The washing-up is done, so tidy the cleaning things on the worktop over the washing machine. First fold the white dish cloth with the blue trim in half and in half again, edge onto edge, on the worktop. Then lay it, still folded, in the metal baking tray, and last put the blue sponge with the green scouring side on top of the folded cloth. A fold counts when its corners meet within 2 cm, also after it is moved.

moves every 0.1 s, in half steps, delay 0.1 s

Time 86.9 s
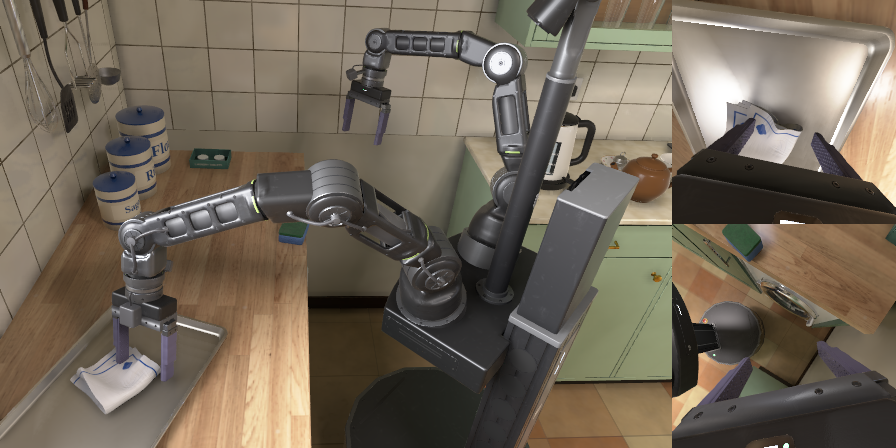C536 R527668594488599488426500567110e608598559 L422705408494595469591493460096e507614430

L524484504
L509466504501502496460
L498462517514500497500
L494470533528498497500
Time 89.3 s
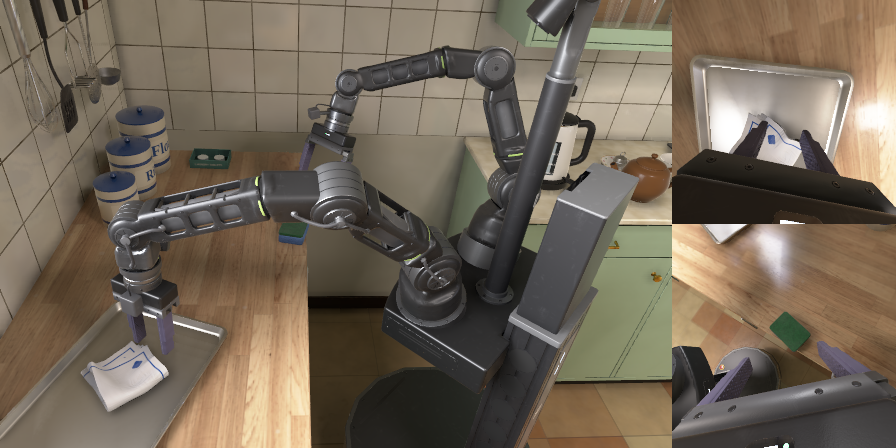C536 R495677531474592471426500568110e597597549 L423698418499600495591499459056e507615428

R447512388490502511500
R447512390490502509500
R447514390488500509500
R445514388488500511500
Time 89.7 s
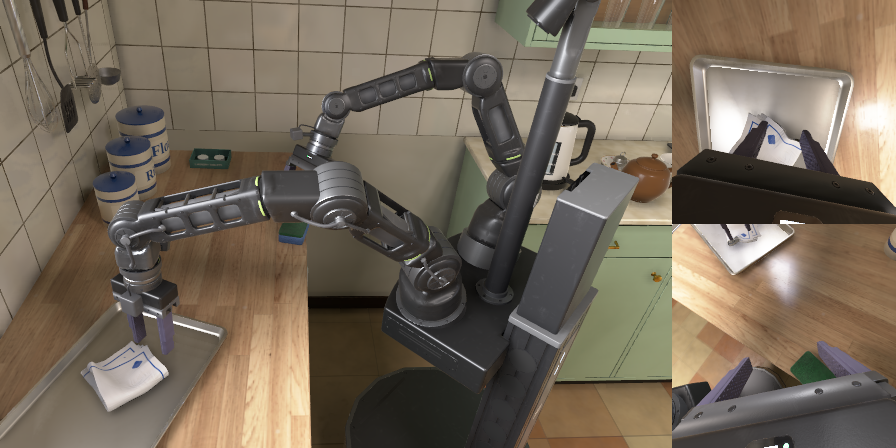C536 R483680506468588465427500568110e587600542 L423698418499600495591499459056e507615428

R445512390490500511500
R448510392490500511500
R452510401490502511500
R460510415492502508500
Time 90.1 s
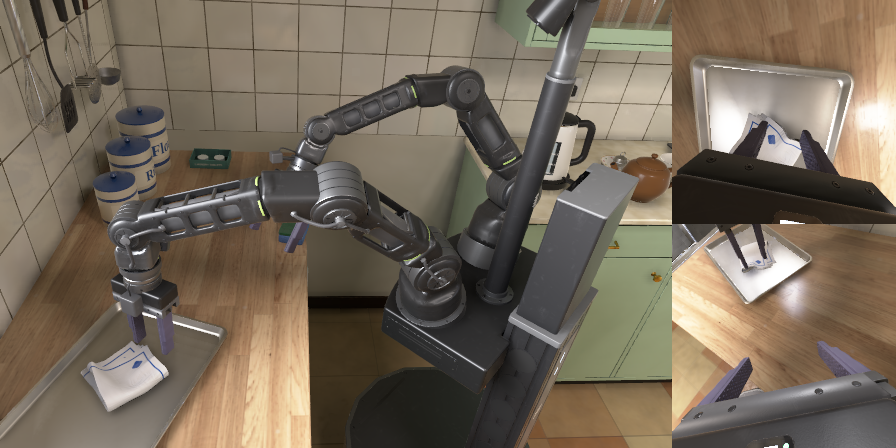C536 R471684482462583458427501568110e576606533 L423698418499600495591499459056e507615428

R470506438496500507500
R479502460497500505500
R491500482497500503500
R499498494
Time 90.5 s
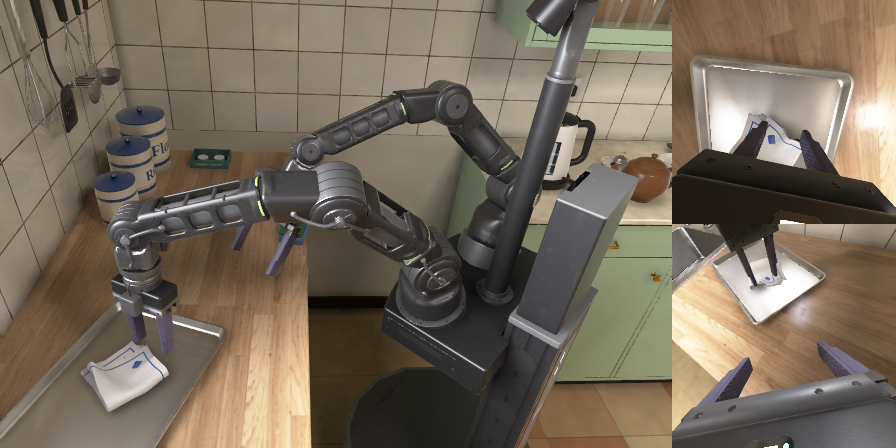C536 R463686467459580456427500568110e569612526 L423698417499600495591499459056e507615428

hold
R502498501
L503498497500502500460
L506498484499512502460
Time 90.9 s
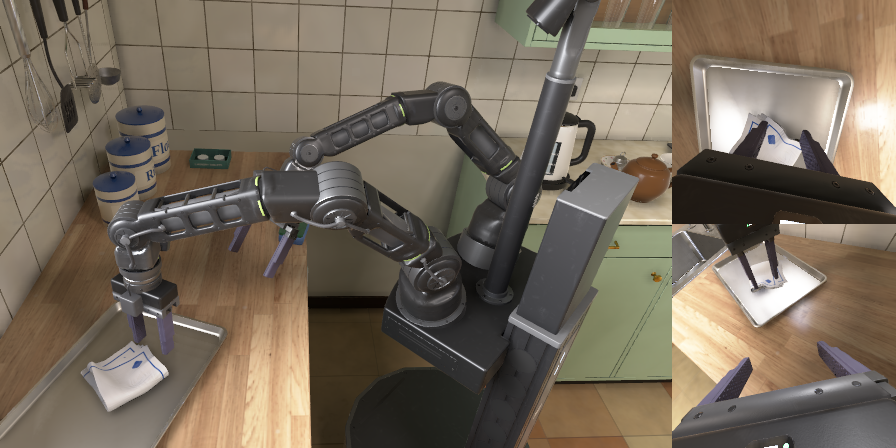C536 R462686466458579455427501568110e569612526 L423698417499600495591499459056e507615428

L507498469497524505460
L509498461495530505460
L508500459495532505460
L507500461495532505500
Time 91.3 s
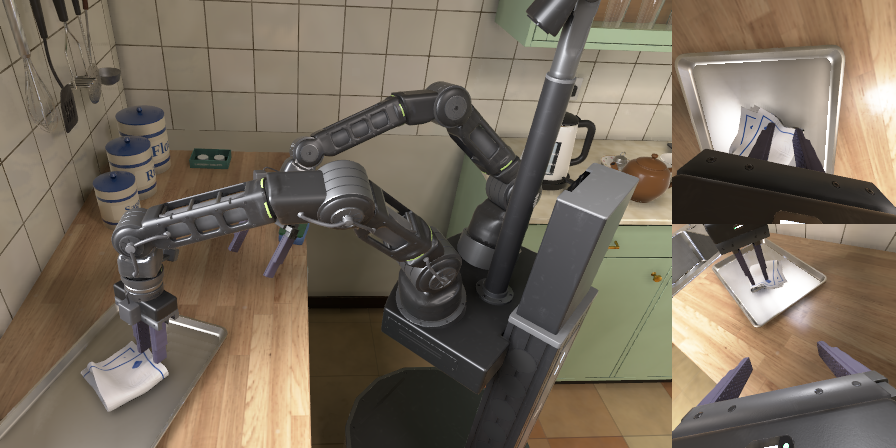C536 R463686466458579455427501568110e569612526 L424699409494600493581501441023e510613426

L506498467497526505500
L506498482499514502500
hold
L502508501
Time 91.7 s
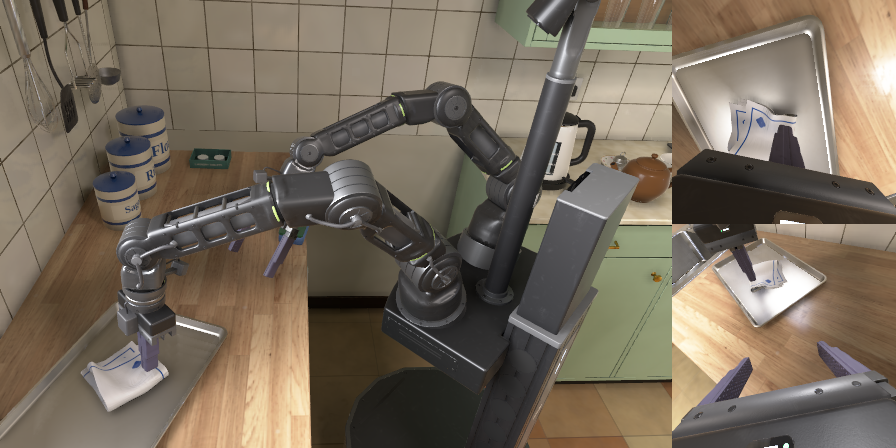C536 R462686466458579455427501568110e569612526 L424699405491599492573501431000e512612425

L502516501
L502520500
L504518499
L504514501
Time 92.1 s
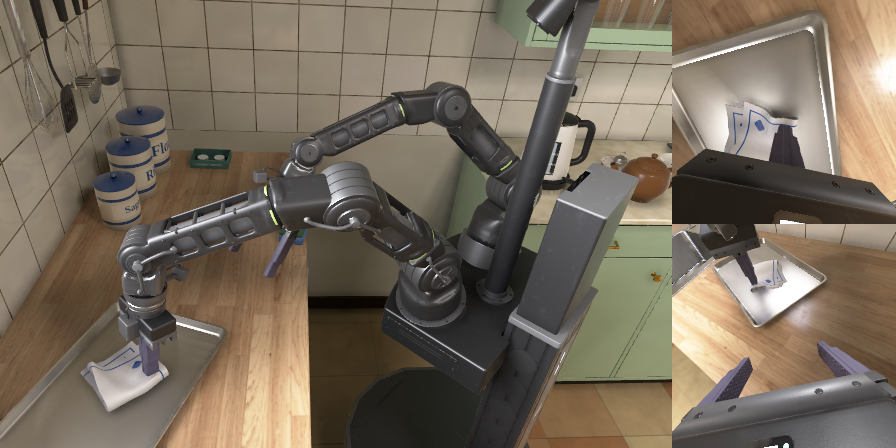C536 R462686466458579455427501568110e569612526 L424703405491599492573501431000e511613425

L502510501
hold
hold
L504498499
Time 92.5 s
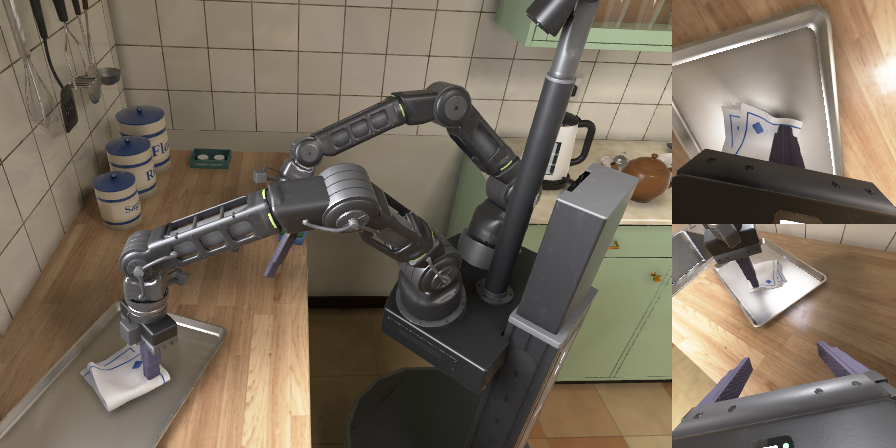C536 R462686467458579455427501568110e569612526 L425705405491599492573501431000e511613424

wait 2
L502500500
L502504500
L502506501
L502506501
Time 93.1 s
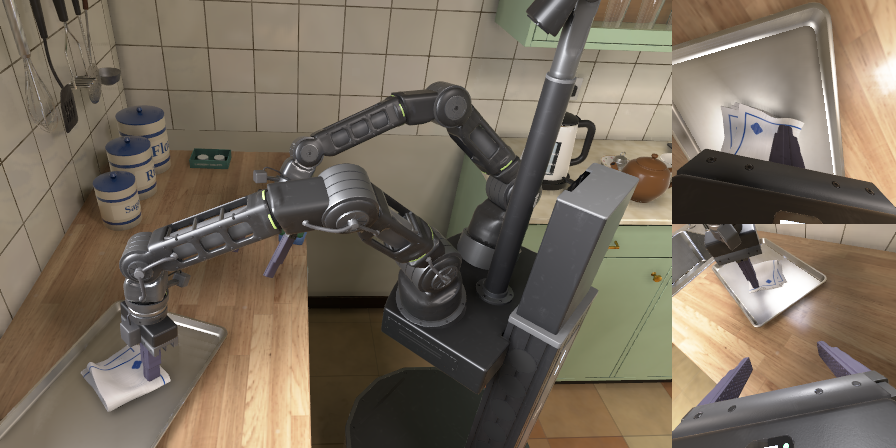C536 R462686466458579455427501568110e569612526 L424706405491599492573501431000e511614424

L502508500
L504508499
L504508501
hold
hold
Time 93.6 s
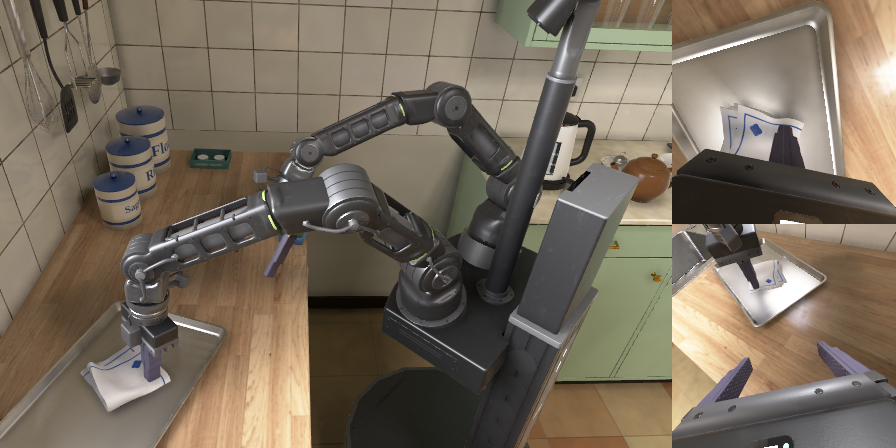C536 R463686466458579455427501568110e568612526 L424706405491599492573501431000e511614424

L502500500500500500513
L502504500
L502508501
L504506501
hold
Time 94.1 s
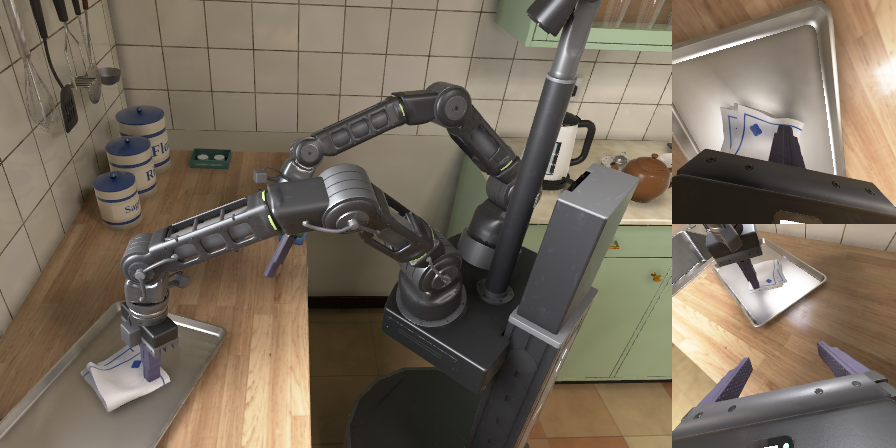C536 R463686467458579455427501568110e568612526 L424706405491599492573501431003e511614424

hold
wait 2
L501506504500500500514
L496506507
L492506510500500500527
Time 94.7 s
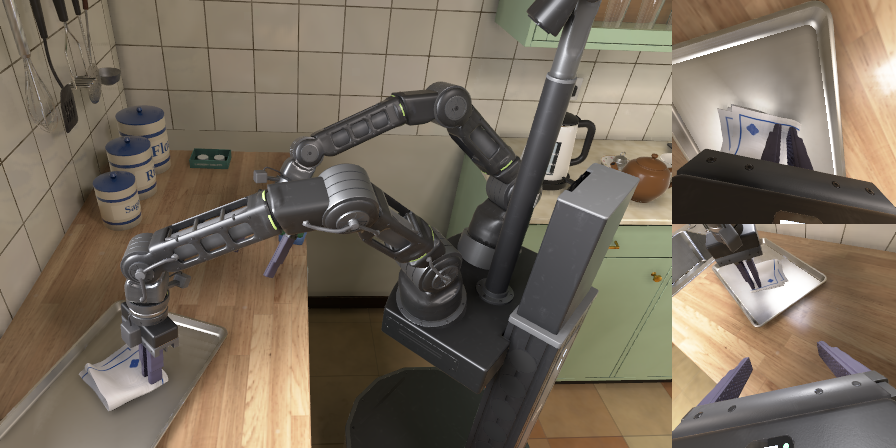C536 R463686466458579455427501568110e568612526 L424706405491599492573501431012e511614424

L491506513
L491506513500500500531
L493506512
L492506510500500498525
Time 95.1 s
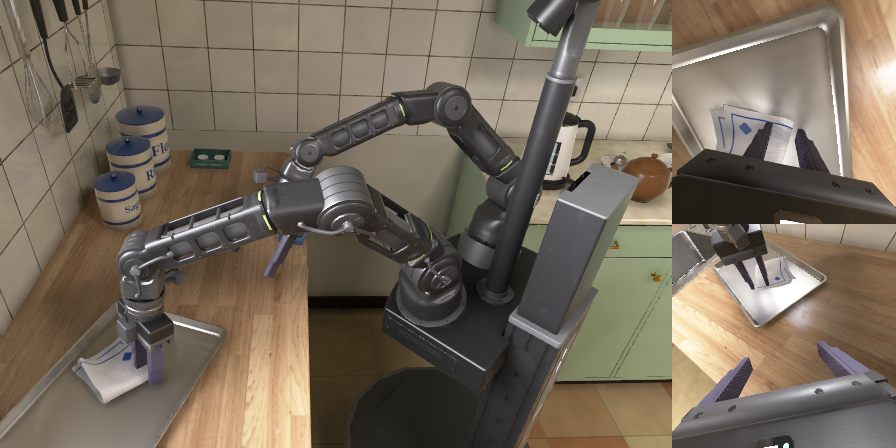C536 R463686466458579455427501568110e568612526 L422706407491599492573502431044e509615425

L492506510
L493506512500500500514
L491504513
L493504512
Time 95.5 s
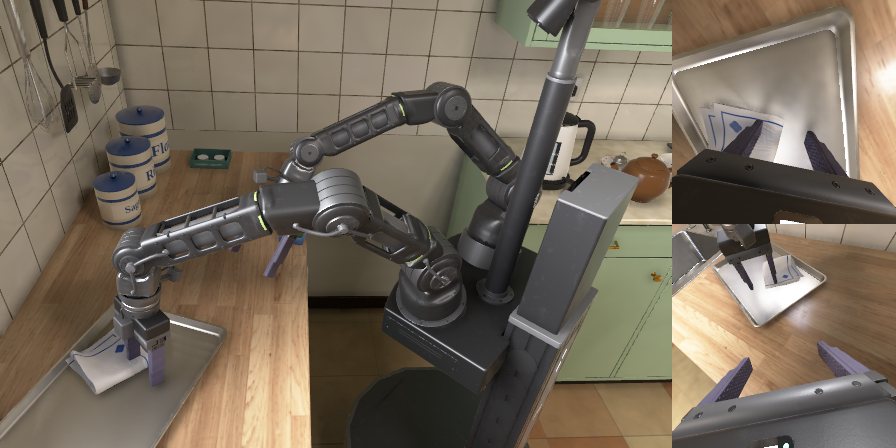C536 R463686466458579455427501568110e569612526 L419706409491599493573502432072e507616425

L494504510
L499496504
L500482502
L508470506500500498489
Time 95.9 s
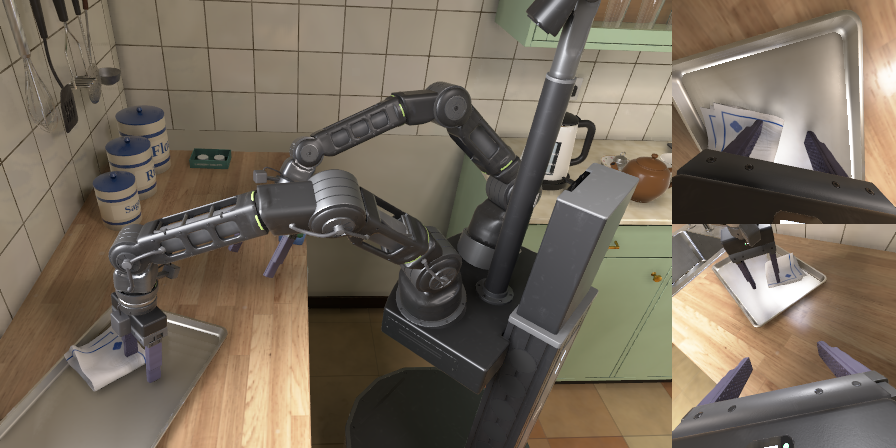C536 R462686466458579455427501568110e569612526 L418706411491599493573502432072e506617426

L516466514502502493500
L524476521508502490500
L527490526512500489500
L529496526513500486500
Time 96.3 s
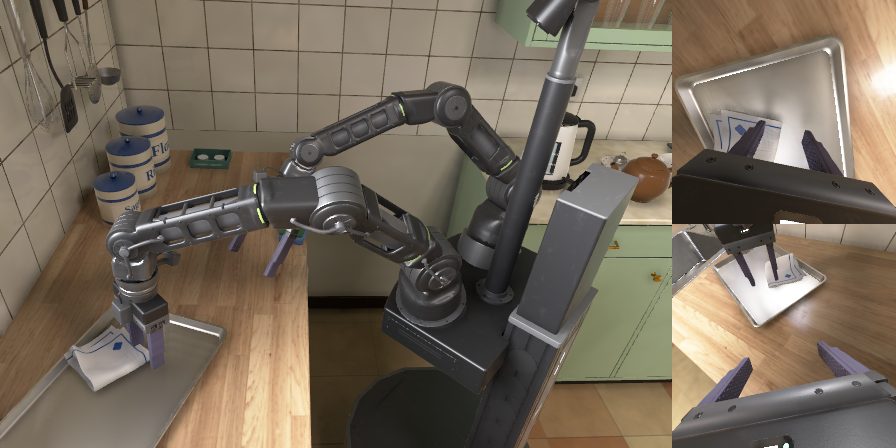C536 R463686467458579455427501568110e569612526 L421700414496600496572500431061e507616426

L527498526511500487500
L521500517508500492500
hold
L504498501
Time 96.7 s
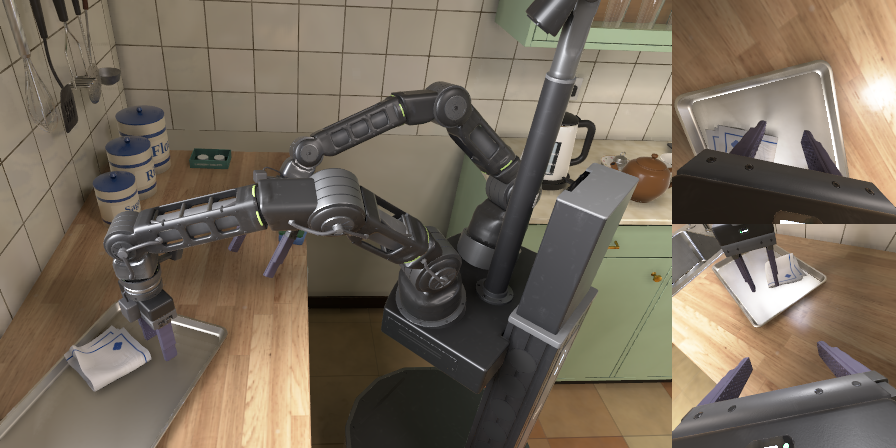C536 R462686467458579455427501568110e569612526 L426701419504600503572500431061e506617426

hold
hold
L502492500504472501469
L500486500508444500500
L487484499513426501500
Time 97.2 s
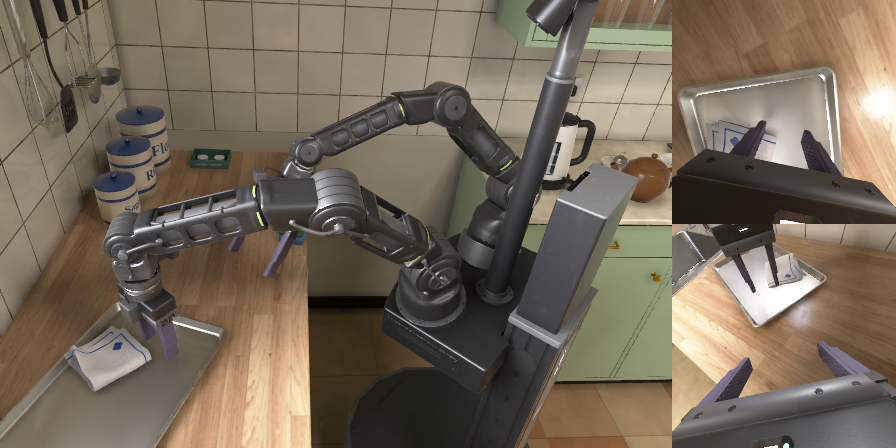C536 R462686466458579455427501568110e569612526 L425699419503600507585502447056e507617426

L473488501513416501500
L459494500515414500500
L447498503515412500500
L443502502515412500500
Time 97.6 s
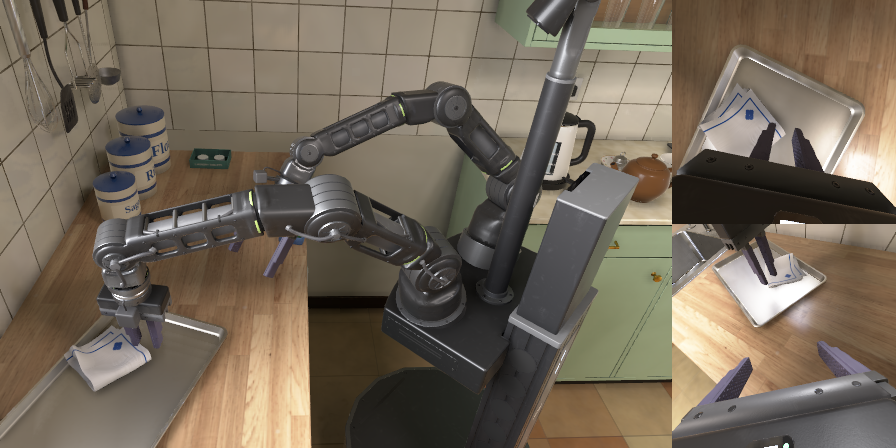C536 R462686467458579455427501568110e569612526 L418698419496599516600504502030e504619425

L445502502513412503500
L449504501513416503500
L457506501511426501500
L471518501506454500500
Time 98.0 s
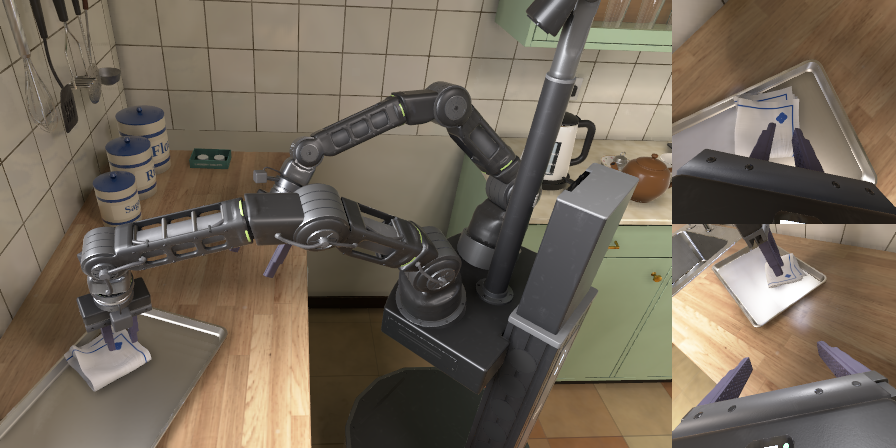C536 R463686467458579455427501568110e569612526 L406699419483597519578501562030e500625426

L488526501502482501500
L498528500
L504526499500498502500
L518516498500490500500
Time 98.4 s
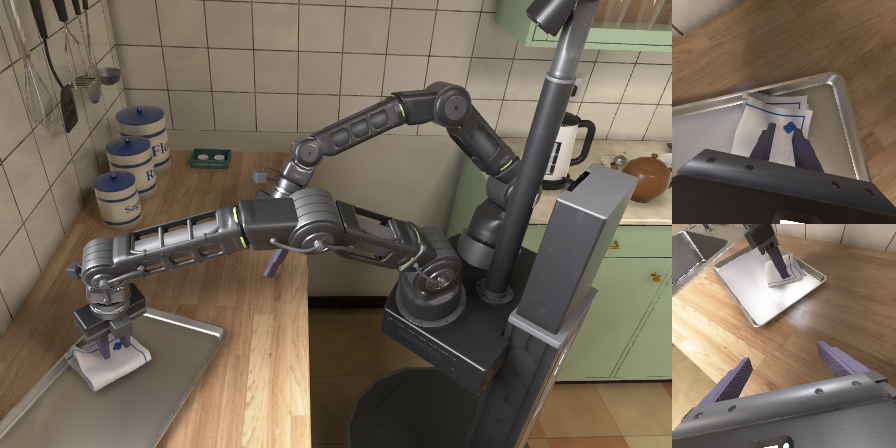C536 R462686466458579455427501568110e569612526 L402705419480596519569500573030e498627426

L534506496500478500500
L542506494500472500500
L548506492500470498500
L548506494500468498500
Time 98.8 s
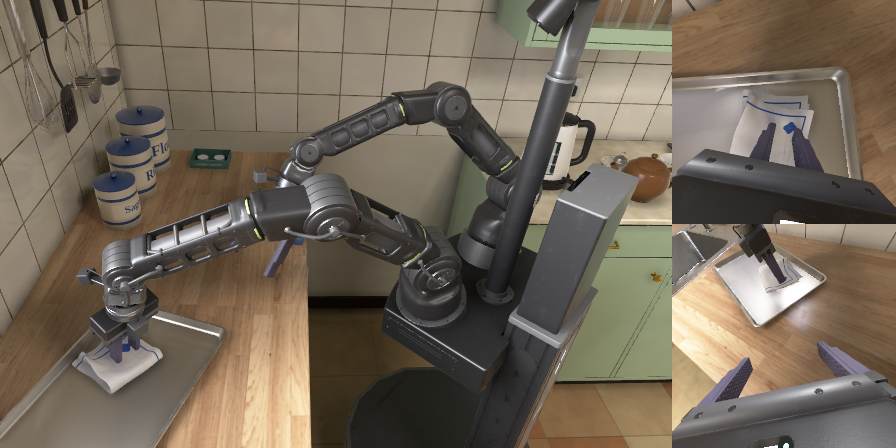C536 R463686467458579455427501568110e569612526 L408706418477596516555500583030e503620426

L548506494500468500500
L546506494500472498500
L538502495498478499500
L524486496498486499500
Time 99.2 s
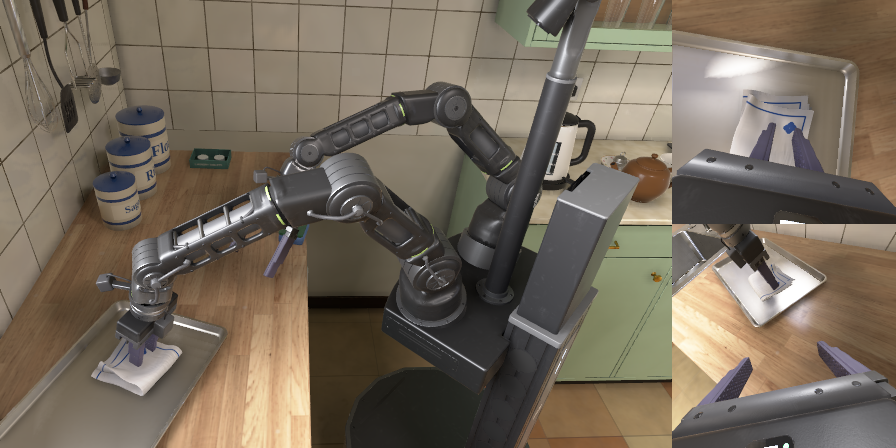C536 R463686467458579455427501568110e568612526 L417706417474596510535499594030e511611428

L508468500500496498537
L483460504500502500500
L460464506500504502500
L446478507501504504500
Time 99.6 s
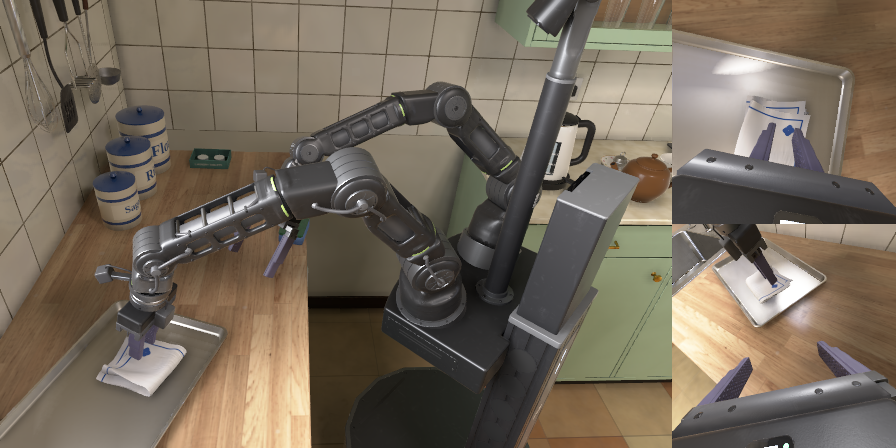C536 R463686466458579455427501568110e569612526 L416700417474596509532500595030e514609429

L438490508501504504500
L444496508501504504500
L458498506501504504500
L480496503
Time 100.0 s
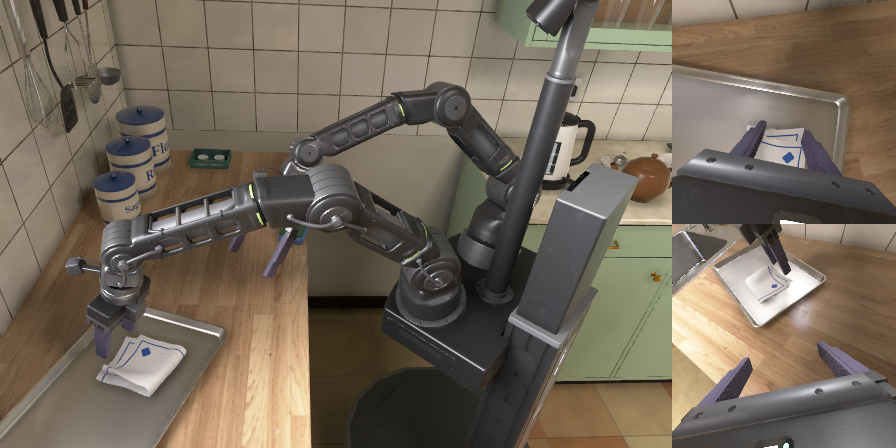C536 R462686467458579455427501568110e569612526 L402698419472595511536499593067e503619429

L496496501
hold
hold
L497510495493488489497
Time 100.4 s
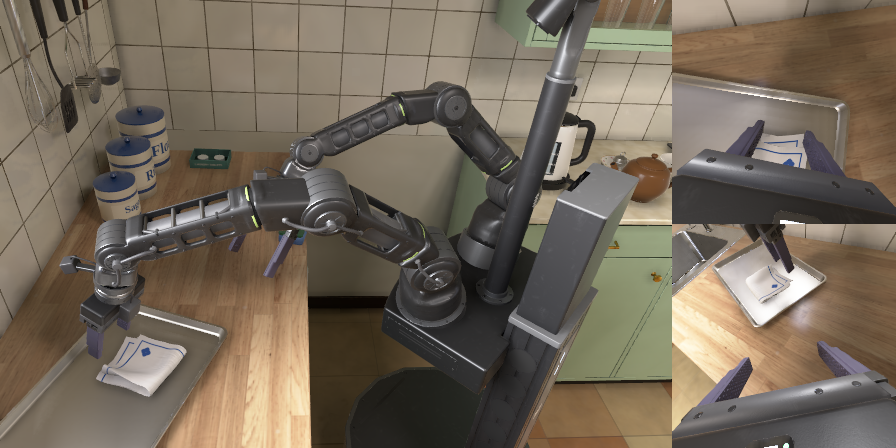C536 R463686467458579455427501568110e569612526 L401698419472595511536500593067e502619429

L490522492488478478500
L493530496492484484500
L501526498
L505512497
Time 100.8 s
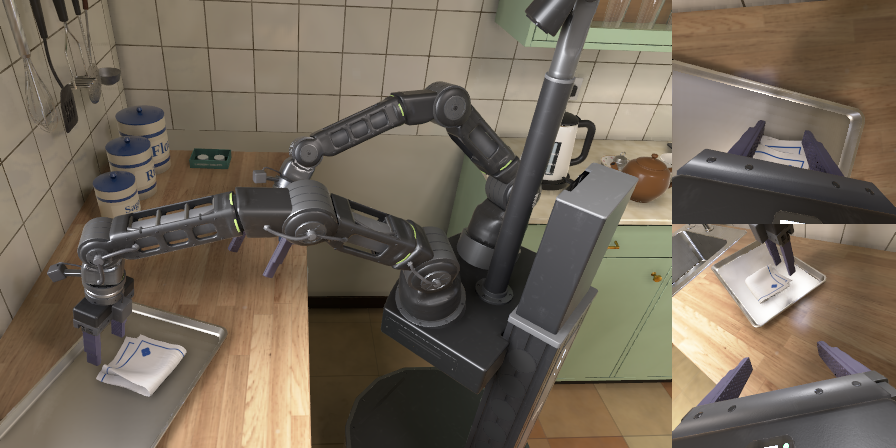C536 R462686467458579455427501568110e569612526 L399703418481598503526502597064e495627433

hold
hold
hold
L504498501
hold
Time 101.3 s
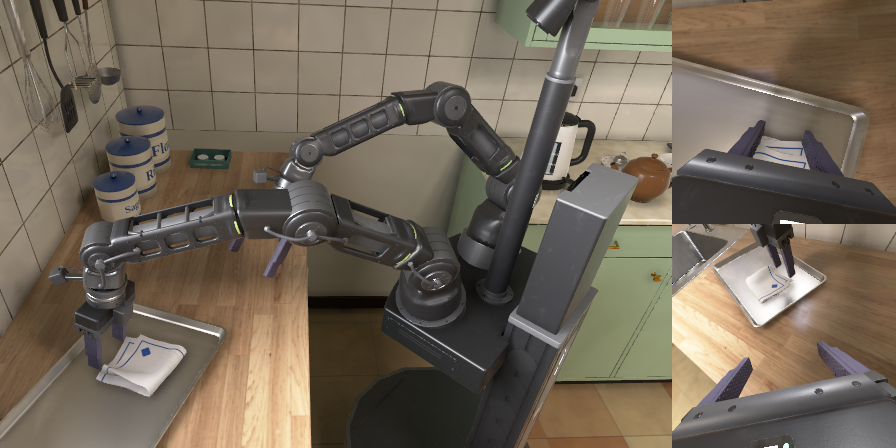C536 R462686467458579455427501568110e569612526 L399704418481598503526502597064e495627432

hold
hold
L504500501
L508506498500498500500
L510510498
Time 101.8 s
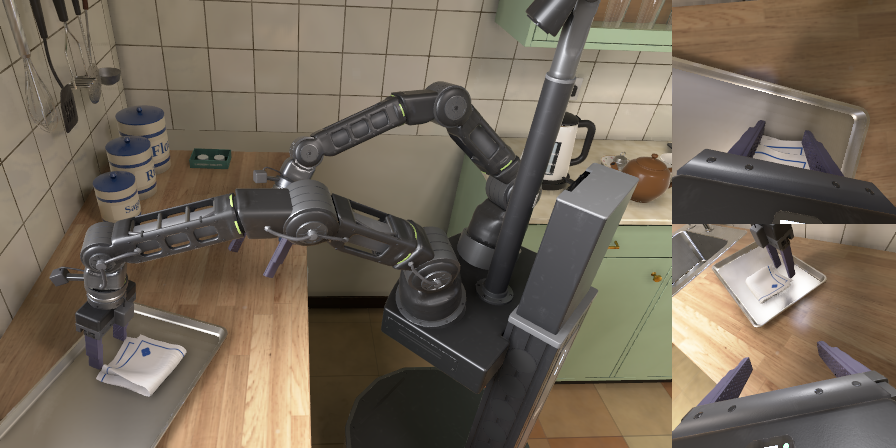C536 R462686467458579455427501568110e569612526 L400705418481598503525502597064e496627432

L508510498
L504508501
L504508501
L504510501
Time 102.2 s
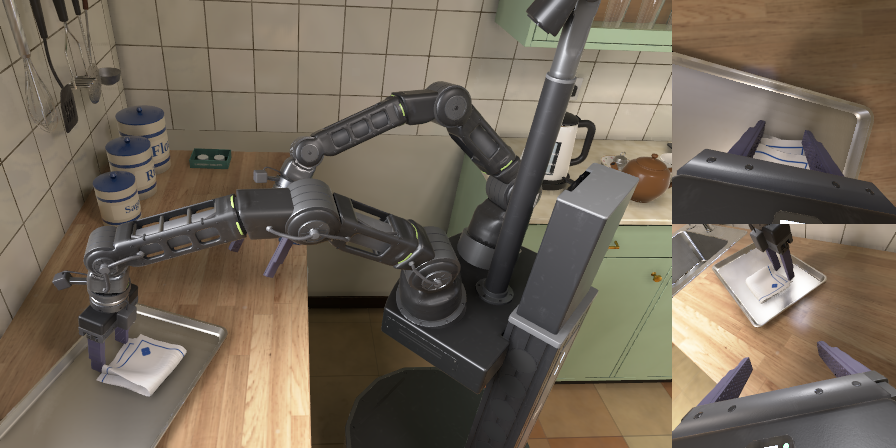C536 R463686467458579455427501568110e569612526 L400706417481598504525501597064e496626432

hold
hold
hold
hold
L504510501499502496504
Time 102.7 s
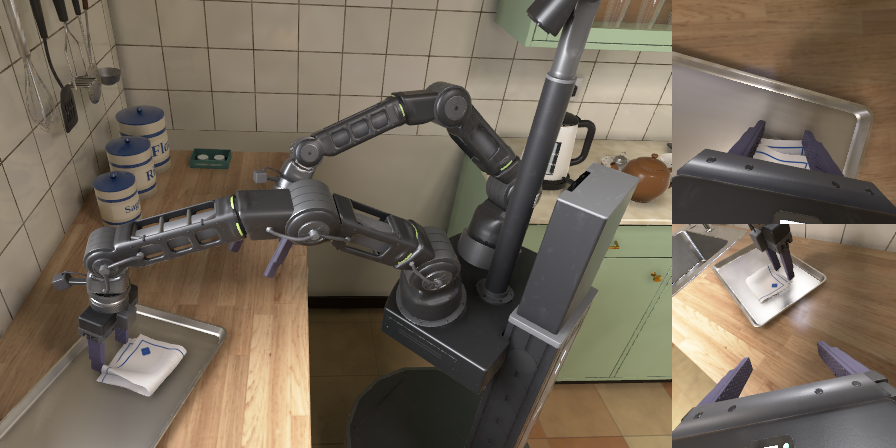C536 R463686466458579455427501568110e568612526 L400706417481598504525501597064e496626432

hold
L504510501498500499508
L505510503498502500500
L505510505500504500504
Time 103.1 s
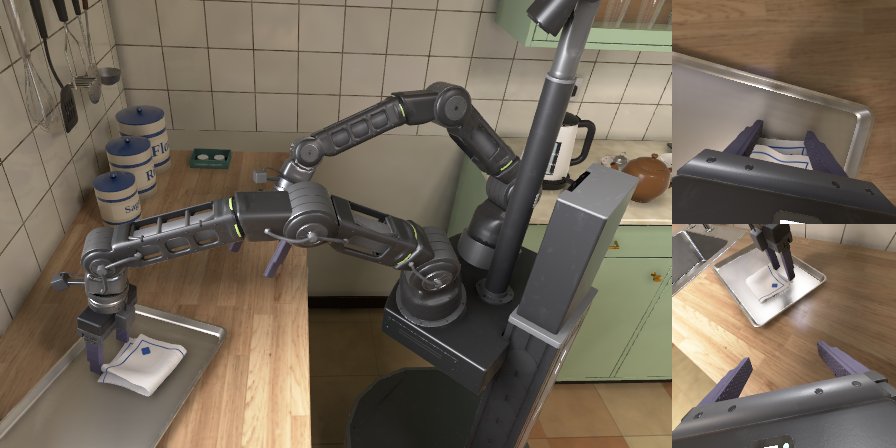C536 R463686466458579455427501568110e568612526 L400706417482598504525501597071e495627432

L506510507498504499500
L506510507498504499504
L508510506498504500500
L507510504498504500500
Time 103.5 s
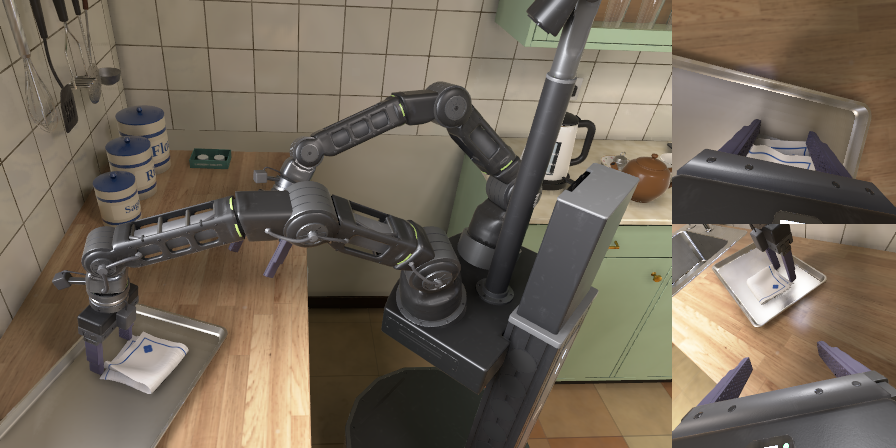C536 R463686467458579455427501568110e569612526 L401706418482598505528500596078e495627432

L507510504498504499500
L505510505498504499500
hold
L505510503
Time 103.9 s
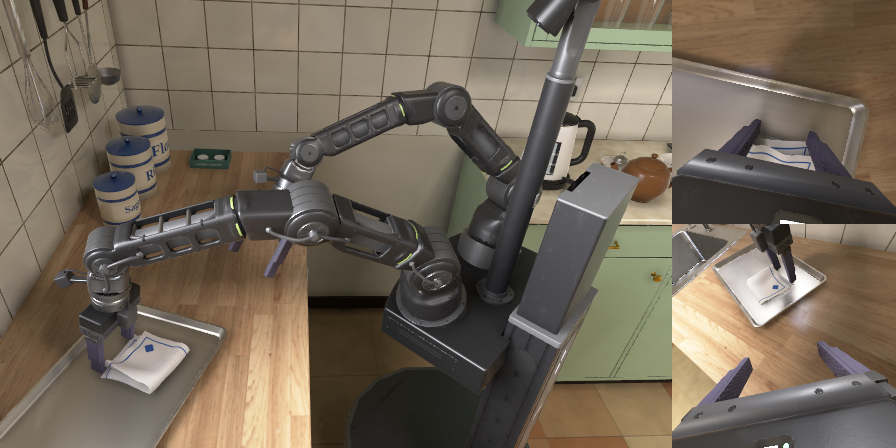C536 R463686467458579455427501568110e569612526 L401706419482598506531500595078e496627432

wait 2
L505504503484500502497
L505500503471500501500
L505500503467498500500
L504500501471494499500
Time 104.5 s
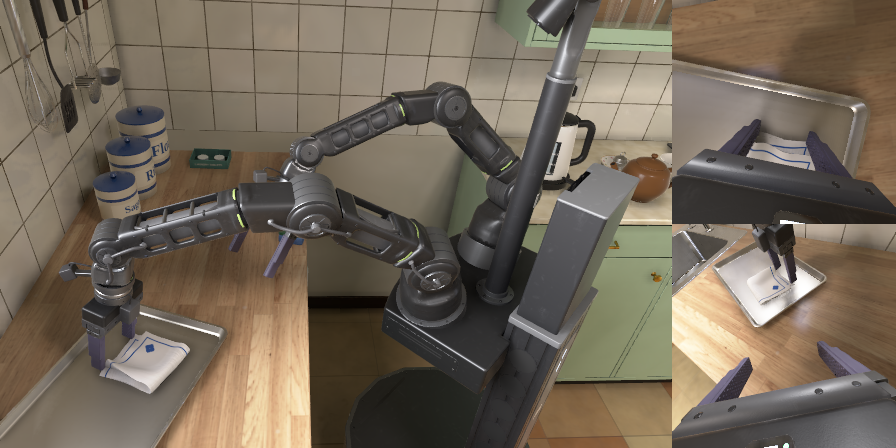C536 R463686467458579455427501568110e569612526 L402705420482598494530511595075e497623437

L506506499483490496504
L505512497498488492500
L503516497512492491500
L503518497518496491500
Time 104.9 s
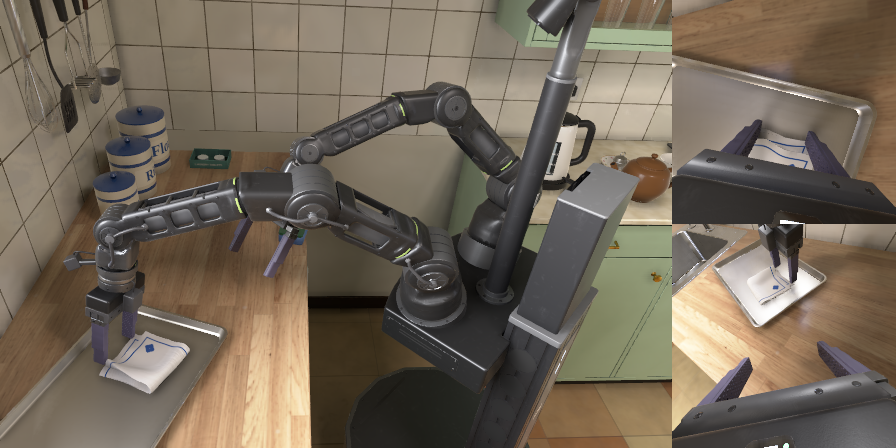C536 R463686467458579455427501568110e568612526 L402705419485598486525518595075e495624439

L503516497521498493503
L502516500519500495497
L502512500512500497500
hold
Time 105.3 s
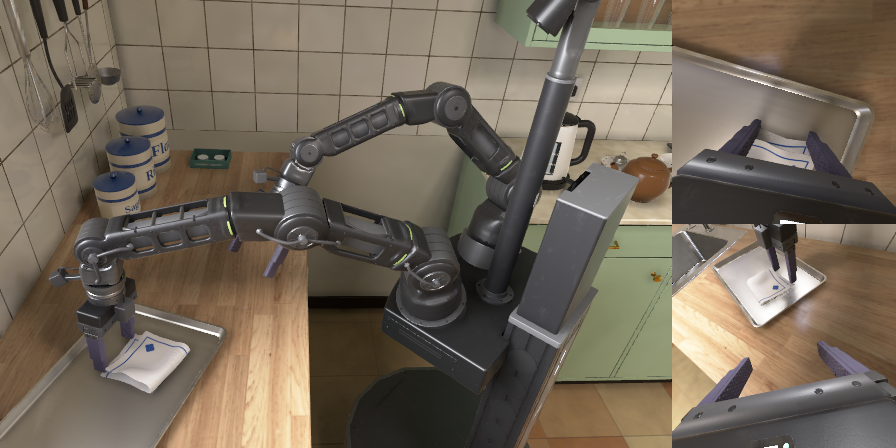C536 R462686466458579455427501568110e569612526 L402707419492600501524501597076e491633435

hold
hold
hold
L502510501
L502510501502500501504
